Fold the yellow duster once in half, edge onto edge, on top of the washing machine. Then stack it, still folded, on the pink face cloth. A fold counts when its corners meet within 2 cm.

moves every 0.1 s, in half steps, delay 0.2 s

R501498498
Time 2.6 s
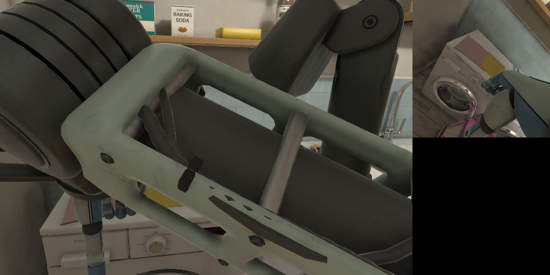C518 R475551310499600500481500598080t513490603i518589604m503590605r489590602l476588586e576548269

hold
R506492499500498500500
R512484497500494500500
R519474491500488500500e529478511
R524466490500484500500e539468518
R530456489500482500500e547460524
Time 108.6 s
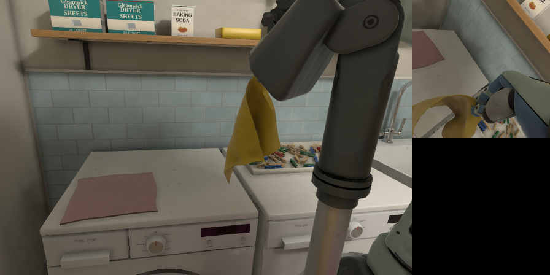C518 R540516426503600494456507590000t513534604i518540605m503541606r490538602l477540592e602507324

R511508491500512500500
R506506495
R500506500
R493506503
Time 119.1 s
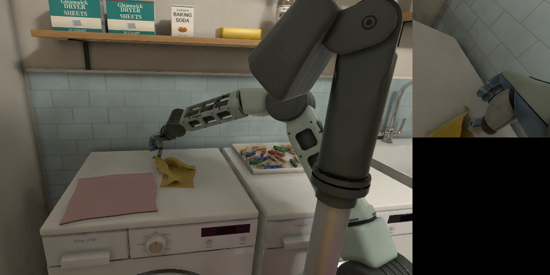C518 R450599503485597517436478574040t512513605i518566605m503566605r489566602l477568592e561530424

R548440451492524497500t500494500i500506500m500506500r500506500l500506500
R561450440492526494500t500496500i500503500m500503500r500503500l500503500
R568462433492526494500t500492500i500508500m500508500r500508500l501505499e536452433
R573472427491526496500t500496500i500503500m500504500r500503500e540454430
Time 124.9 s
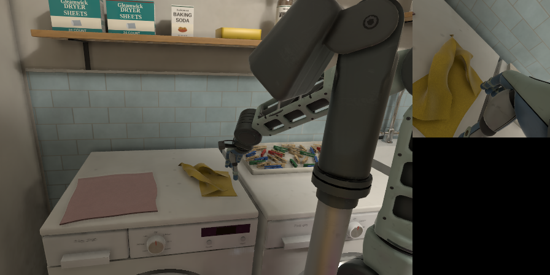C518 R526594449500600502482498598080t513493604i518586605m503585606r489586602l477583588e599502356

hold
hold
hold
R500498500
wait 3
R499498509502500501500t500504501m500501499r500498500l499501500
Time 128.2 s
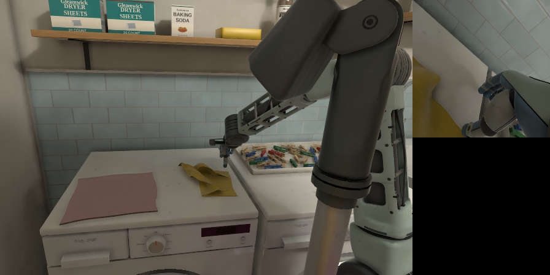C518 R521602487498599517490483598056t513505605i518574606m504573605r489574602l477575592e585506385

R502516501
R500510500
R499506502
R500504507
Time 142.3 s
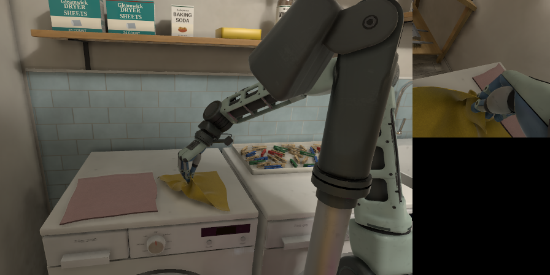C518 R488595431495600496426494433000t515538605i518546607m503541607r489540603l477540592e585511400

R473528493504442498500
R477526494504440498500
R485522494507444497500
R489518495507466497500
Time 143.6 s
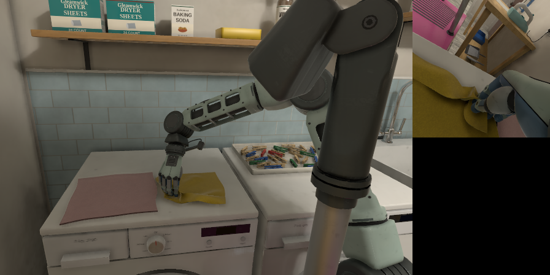C518 R479606429501600503483503401000t515538605i518546606m503542607r489540603l477540592e571522417

R501478491497498500500
R501474488497496500500
R501472486497496500500
R503470482497496500500
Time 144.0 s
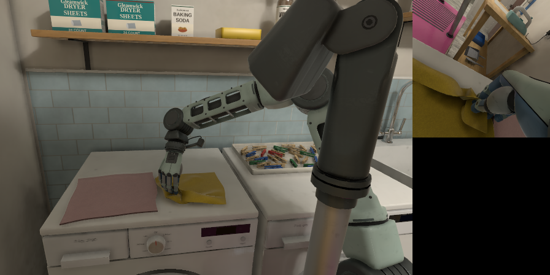C518 R479602428500600502486502401000t515538605i518546606m503542607r489540603l477540592e572521416

R504472481497496500500
R505472476497496500500
R504476474497496500500
R505480469497496500500
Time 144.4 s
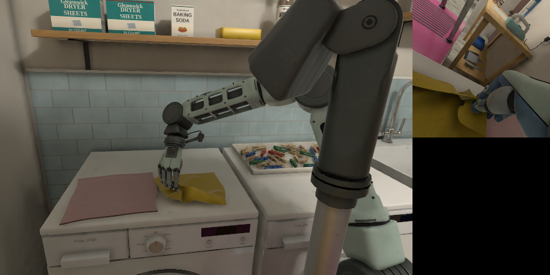C518 R480596424500600500488500401000t515538605i518546606m503542607r489540603l477540592e573519413

R506486467497496500500
R509492467497494500500
R509500467496494499500
R509504467
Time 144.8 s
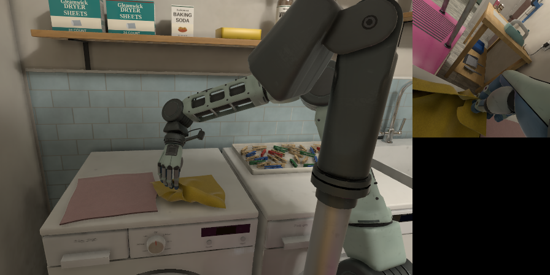C518 R481593416500600497492497400000t515538605i518546606m503542607r489540603l477540592e574517410

R508510469497496500500
R508516471497496500500
R509522474497496500500
R506524477497496500500
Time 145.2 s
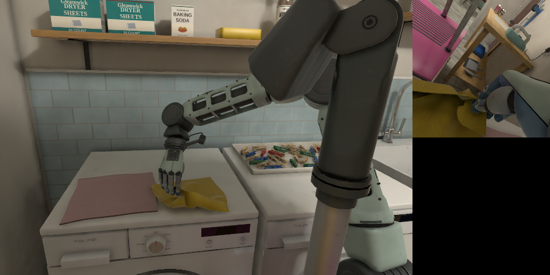C518 R483596411500600495494495400000t515538605i518546606m503542607r489540603l477540592e575516409

R507526480497496500500
R506526485497496500500
R507524487
R504520491
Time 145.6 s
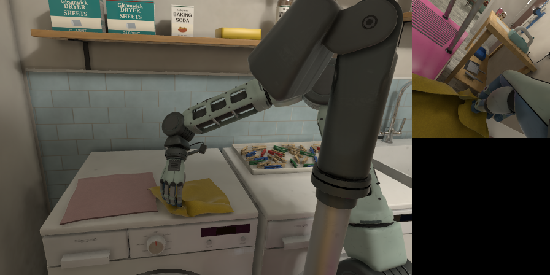C518 R484603407500600493497493400000t515538605i518545606m503542607r489540603l477540592e575517410

R503516492
R504512495
R502506497
hold
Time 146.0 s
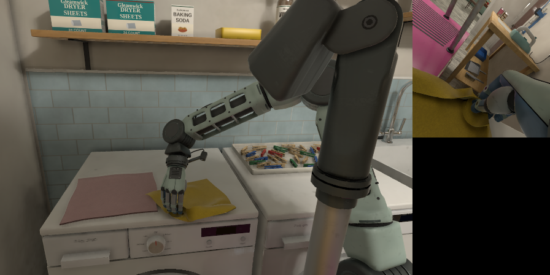C518 R485606406500600493497493400000t515538605i518545606m503542607r489540603l477540592e574518411

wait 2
R502498504500504500500
R503496512500508500500
R506496519500510500500
R508496523500512500500
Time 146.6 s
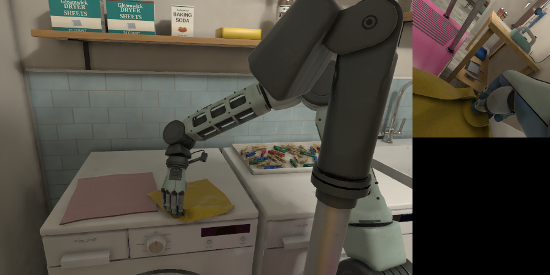C518 R485606406500600493495493400000t515538605i518545606m503542607r489540603l477540592e575517411

R508496526500512500500
R509496529502512501500
R508496533502512501500
R508498533500514500500
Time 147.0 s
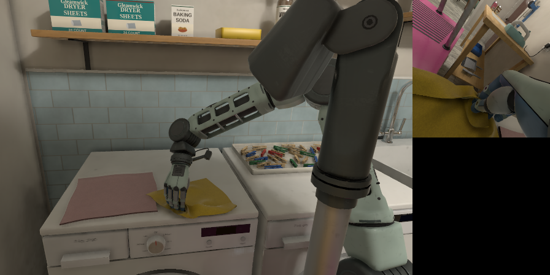C518 R486606412499600493486492401000t515538605i518545606m503542607r489540603l477540592e577517411

R507498532500514500500
R507498532500514500500
R505498534500514500500
R504498532502512501500
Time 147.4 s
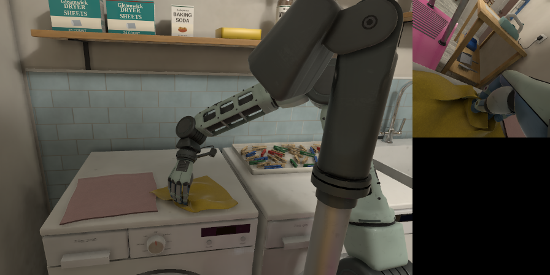C518 R488605420498600493476493403000t515538605i518546606m503541607r489539603l477540592e580517412

R505500528502510501500
R504500522500508500500
R502500518
R501500513
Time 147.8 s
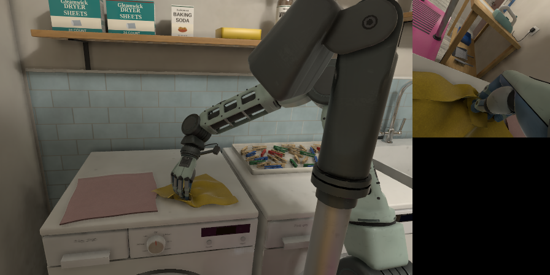C518 R489606427497600493468493406000t516538605i518546606m503541607r490539603l477540592e581517413

R501498506
R502498501
hold
hold
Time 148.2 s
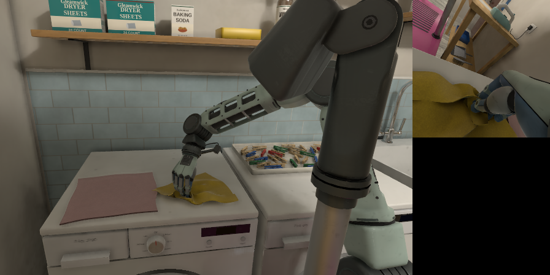C518 R489606429497600493467493406000t516538605i518546606m503541607r490539603l477540592e581518414

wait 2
Rt504541472i497474486m502488491r500502500l499502500
Rt500520489i499491496m500503498r499508500l497512502
Rt498492499i500512500m500520501r499519501l498522501
Rt497476500i501521500m501519500r499523500l500522500
Rt497471499i499521498m502516498r500518500
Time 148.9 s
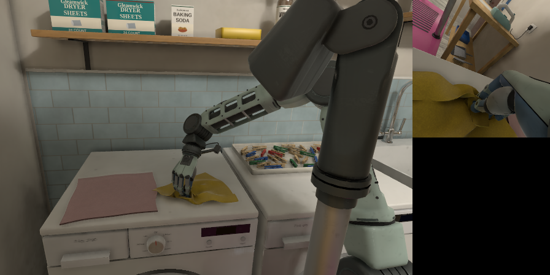C518 R489606429497600493467493406000t515538605i518548606m502548607r489547603l475551594e581518414

Rt498478500i499513498m501510498r501511499l501507499
Rt499491499i499503499m500505499l501505499
Rt500499500l501503499
R501494498
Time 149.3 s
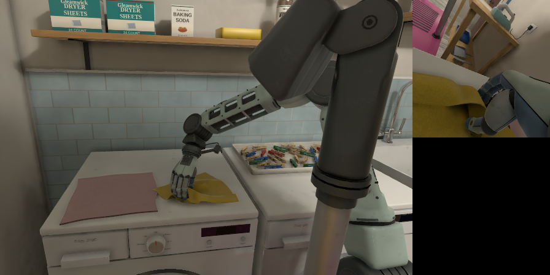C518 R489606429497600493467493406041t512512604i517567605m504565605r489566603l476566592e581518414

R501486498
R500476497
R500468497
R501458498
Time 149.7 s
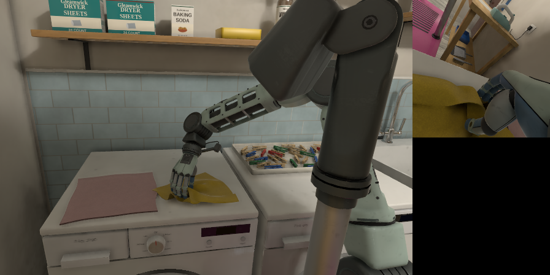C518 R489603429497600493467493406040t513513604i517566605m503566605r489566602l477568592e581517413

R501450498
R500458497
R501478496
hold
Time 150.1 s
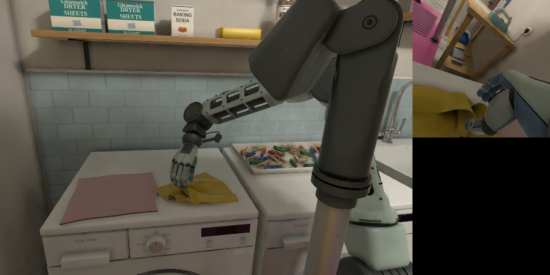C518 R489594429497600493467493406040t513513604i517566605m503566605r489566602l477568592e582515410

hold
hold
R504496501501518498500
R509490504501538498500t500499500m500501500r500501500l500501500
R514486508501550498500
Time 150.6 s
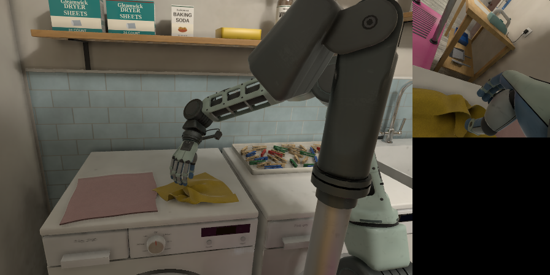C518 R489594429498600493465493407040t513513604i517566605m503566605r489566602l477568592e583515408

R517486510501554498500i500501500m500501500l500502500
R521484512501560498500t500499500m500501500l500501500
R527482514501564498500t500499500i500502500m500501500r500501500l500501500
R532482518502568497500m500501500
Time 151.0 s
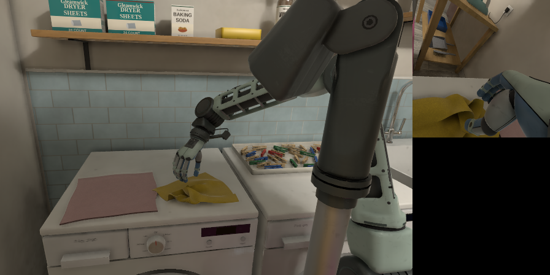C518 R492591431497600495432494427042t513512604i517566605m503567605r489567602l477569592e589509395

R530482519501570496500t500498500m500502500r500502500l500501500
R532486521500572497500l500501500
R535488520501572498500i500501500r500502500l500502500
R535490520502570497500t500499500
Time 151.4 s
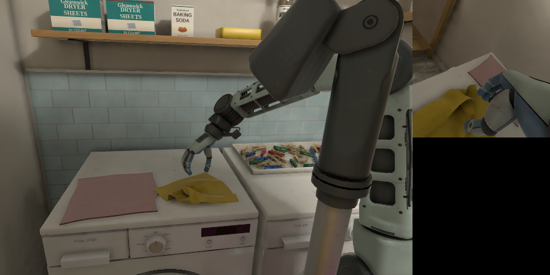C518 R499588436497600496404496471045t513511604i517568605m503568605r489568602l477570592e593504376

R534492522502570497500t500499500i500502500m500501500
R532496521502568497500
R529498518502566497500t500499500m500501500r500501500l500501500
R524498515502560497500t500499500m500501500
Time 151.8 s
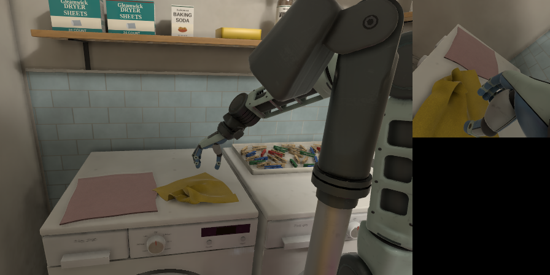C518 R506586441498600498403498524047t513510604i517569605m503569605r489570602l477572592e594502361

R519498511502552497500t500499500
R514498508501542498500
R509498504501528498500
R506498502501514498500
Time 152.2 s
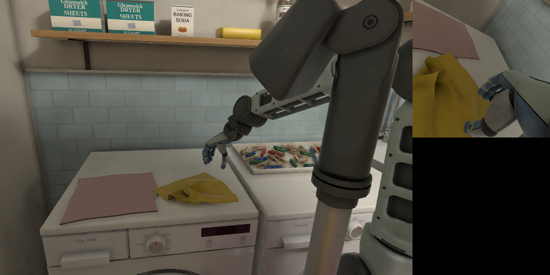C518 R511586445499600500422500563049t512509604i517570605m503570605r489571602l476573592e594502353

hold
R500498500500502500500
hold
hold
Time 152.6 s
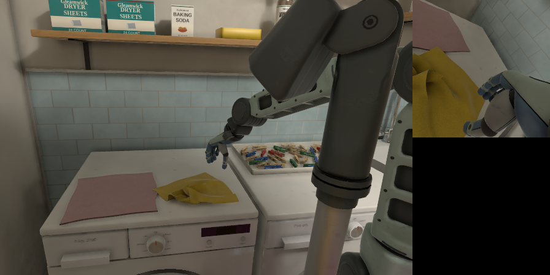C518 R512586445500600500429500570049t512508604i517570605m503570605r489571602l476573592e593502352

R493498500500482500500t500498500i500503500m500502500r500502500l500502500
R484500501500466500500t500496500i500504500m500504500r500504500l500503500
R478500504500458500500t500496500i500504500m500504500r500504500l501503500
R474500506499452502500t500496500i500503500m500503500r500503500
